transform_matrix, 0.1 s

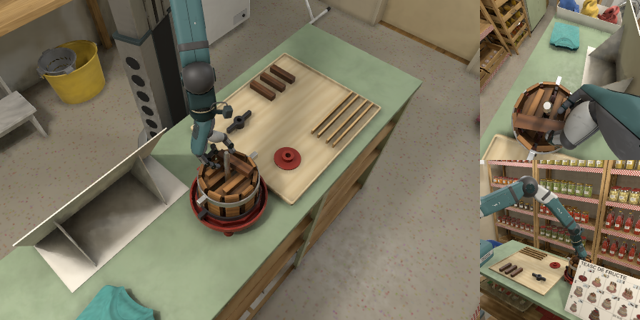R 463 -502 193, 53 26 -80, -44 -73 -53, 25, tips 15 21 124, 15 78 126, 6 43 74. Base. Camera 720 -993 992, -22 52 -83, 92 39 0
matrix: 0.722 -0.439 0.534 0.463 -0.636 -0.725 0.263 -0.502 0.272 -0.530 -0.803 0.193; gripper: 0.025; thumb: 0.015 0.021 0.124; index: 0.015 0.078 0.126; middle: 0.006 0.043 0.074
base: 0.000 0.000 0.000

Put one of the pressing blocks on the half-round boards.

matrix: 0.760 -0.401 0.512 0.462 -0.589 -0.757 0.282 -0.500 0.274 -0.516 -0.812 0.227; index: 0.014 0.077 0.126; middle: 0.006 0.044 0.074
